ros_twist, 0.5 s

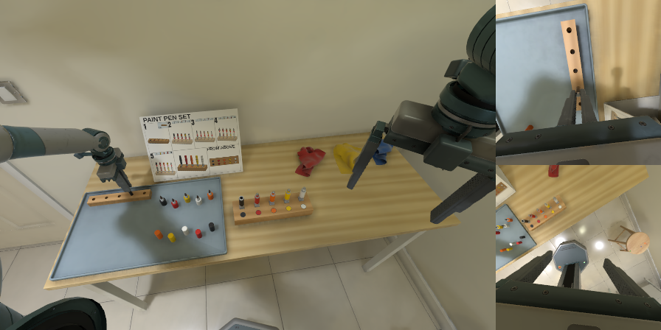R 394 -198 488, -1 0 -100, -34 -94 0, 128. L 558 605 86, 0 0 -100, 94 33 0, 11. Base. Camera 133 16 816, 65 12 -75, 19 -98 0

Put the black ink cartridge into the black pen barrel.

right_twist: {linear: {x: 0.001, y: 0.000, z: 0.000}, angular: {x: 0.00, y: 0.00, z: 0.00}}
right_gripper: {position: 0.128}
left_twist: {linear: {x: 0.000, y: -0.009, z: 0.071}, angular: {x: 0.00, y: 0.00, z: 0.00}}
left_gripper: {position: 0.000}
cmd_vel: {linear: {x: 0.000, y: 0.000}, angular: {z: 0.000}}
